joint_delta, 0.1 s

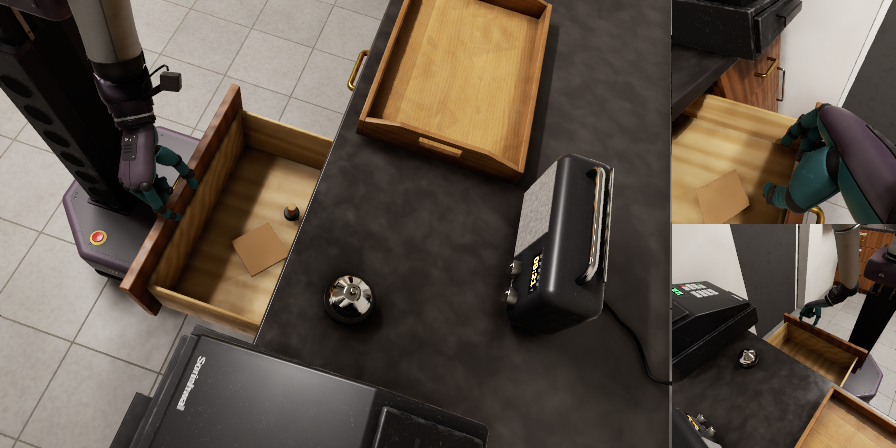R joints 35 67 -1 133 15 -66 54, 353 -232 887, 54 0 -84, 1 -100 0, 32, tips 15 14 124, 15 80 126, 6 43 74, -10 40 66, -21 39 59. Torso joints 830. Camera 644 -520 1604, -4 42 -91, 95 31 10

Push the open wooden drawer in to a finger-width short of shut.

R614507409511315468547499t500500500i500500499m500500500r500500500l500500500
